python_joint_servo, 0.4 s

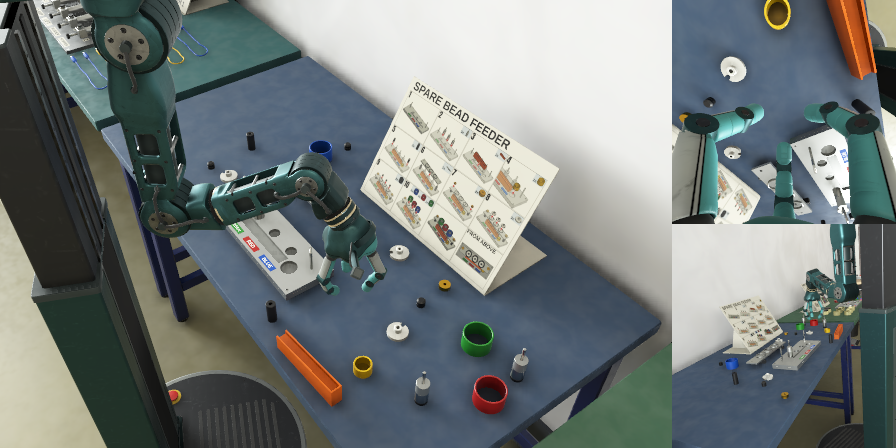R joints 15 -9 124 -11 -77 -162, 365 -96 129, 0 2 -100, -83 56 1, 51, tips 0 -34 152, 29 17 152, -29 17 152. Torso joints 811. Base. Camera 187 -930 1078, 13 72 -69, 98 -20 -1
arm.servo_j([0.266, -0.155, 2.157, -0.196, -1.344, -2.828])
arm.gripper.move(0.051)
arm.move_thumb(0.000, -0.034, 0.152)
arm.move_index(0.029, 0.017, 0.152)
arm.move_middle(-0.029, 0.017, 0.152)
torso.move(0.811)
base.move(0.000, 0.000, 0.000)

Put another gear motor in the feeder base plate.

arm.servo_j([0.472, 0.052, 1.904, -0.189, -1.285, -2.861])
arm.move_thumb(0.000, -0.033, 0.152)
arm.move_index(0.029, 0.016, 0.153)
